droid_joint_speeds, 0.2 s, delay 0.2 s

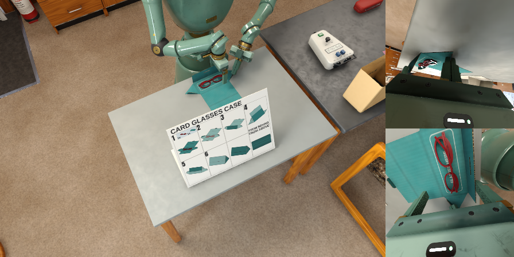R joints 27 13 -45 110 79 -144 18, 379 -84 50, 6 0 -100, -100 0 -6, 110. L joints 19 26 -53 109 44 -61 11, 386 3 17, 35 -58 -73, 86 51 0, 0. Torso joints 324. Base. Camera 1178 -553 1201, -45 17 -88, 45 89 -6

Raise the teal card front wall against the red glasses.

[0.09, -0.03, 0.03, -0.12, 0.11, -0.05, 0.00, 0.00, 0.00, 0.00, 0.00, 0.00, 0.00, 0.00, 0.00, 1.00, 0.000, 0.000, 0.000, 0.00]
